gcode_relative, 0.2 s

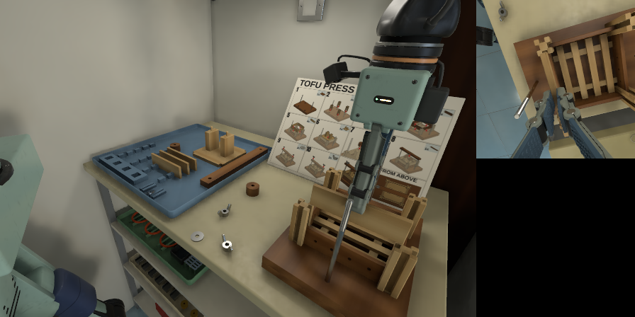R 533 -227 172, -1 0 -100, 93 36 -1, 7. Base. Camera 232 -384 382, 45 77 -46, 87 -49 2

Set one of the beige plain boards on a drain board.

G91 G1 X-1.0 Y1.4 Z-3.9 A0.1 B-0.3 C0.0 S0.0
